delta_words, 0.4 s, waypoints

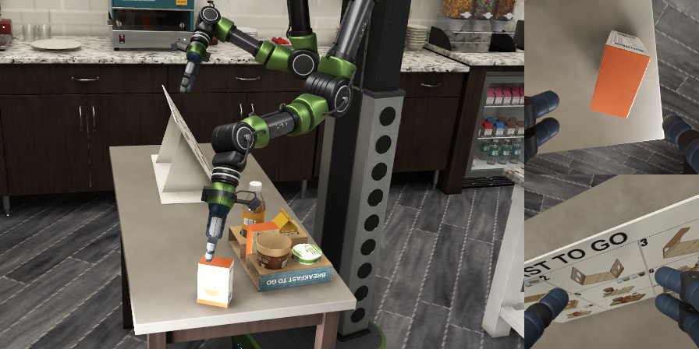R -220 509 1931, -27 95 -15, 0 15 99, 68, tips 0 -43 146, 12 42 146, -12 42 146. L -69 662 1185, -14 99 4, -3 3 -100, 81, tips 0 49 145, 12 -49 147, -12 -49 147. Base. Camera 811, 2 38 92, 100 -6 0

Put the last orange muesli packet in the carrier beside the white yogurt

R right 0 open 1t500500500i500500500m500501500 L right 4 down 2 near 7 tipnear 3 cw 9 tipright 8 close 1t500500500i500500500m500500500 B500500500
